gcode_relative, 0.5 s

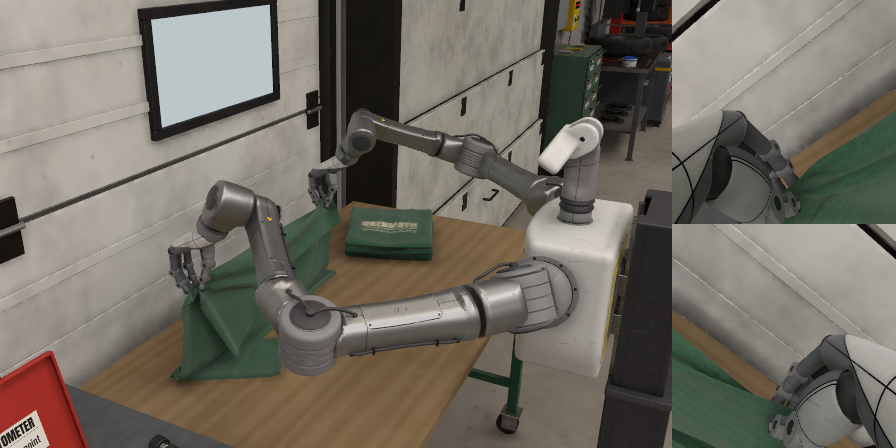R 769 -255 1029, 0 0 -100, 100 3 0, 3, tips 17 43 133, 25 62 135, 7 62 136, -11 56 131. L 754 324 1037, 0 0 -100, -100 -4 0, 4, tips 17 -40 134, 25 -61 136, 7 -61 135, -11 -57 133. Base. Camera -131 1348 1697, 44 -82 -37, -88 -47 -1

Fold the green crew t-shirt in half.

T1 G91 G1 X-19.3 Y0.0 Z-24.4 A0.0 B0.0 C0.0 S0.0
T2 G91 G1 X-18.3 Y0.5 Z-25.6 A0.0 B0.0 C0.0 S0.0
